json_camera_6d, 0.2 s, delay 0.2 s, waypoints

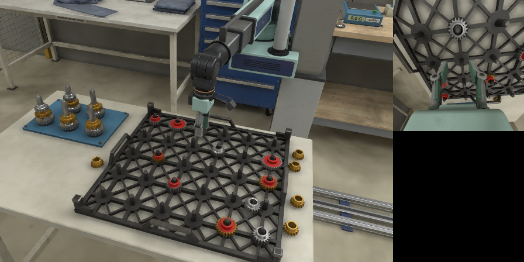R 18 -10 1076, -4 80 61, -36 55 -75, 46. Base. Camera 736, 4 -80 -60
{"arm": {"position": [0.018, -0.010, 1.076], "rotation": [0.932, 0.247, -0.266, -0.361, 0.554, -0.750], "gripper": 0.046}, "base": [0.000, 0.000, 0.000]}

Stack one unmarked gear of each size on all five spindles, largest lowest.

{"arm": {"position": [0.068, 0.012, 1.067], "rotation": [0.955, 0.206, -0.215, -0.295, 0.563, -0.772], "gripper": 0.046}, "base": [0.000, 0.000, 0.000]}
